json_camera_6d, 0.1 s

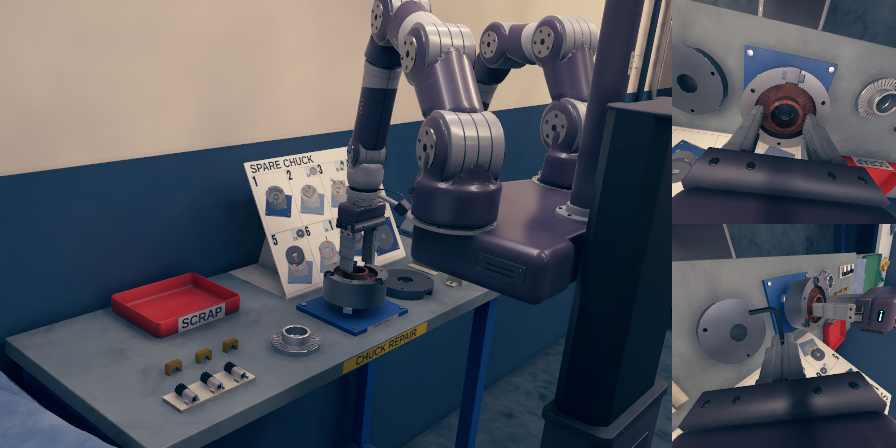R 159 11 1560, -52 80 -30, -42 -54 -73, 5. L 43 74 1441, -7 95 30, -67 18 -72, 58. Base. Camera 616, 7 -95 -30
{"right": {"position": [0.159, 0.011, 1.560], "rotation": [0.741, 0.253, -0.622, -0.423, -0.543, -0.725], "gripper": 0.005}, "left": {"position": [0.043, 0.074, 1.441], "rotation": [0.743, 0.254, -0.619, -0.665, 0.181, -0.725], "gripper": 0.058}, "base": [0.000, 0.000, 0.000]}

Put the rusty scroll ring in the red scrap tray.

{"right": {"position": [0.159, 0.011, 1.560], "rotation": [0.741, 0.253, -0.622, -0.423, -0.543, -0.725], "gripper": 0.000}, "left": {"position": [0.042, 0.075, 1.441], "rotation": [0.743, 0.254, -0.619, -0.665, 0.181, -0.725], "gripper": 0.058}, "base": [0.000, 0.000, 0.000]}
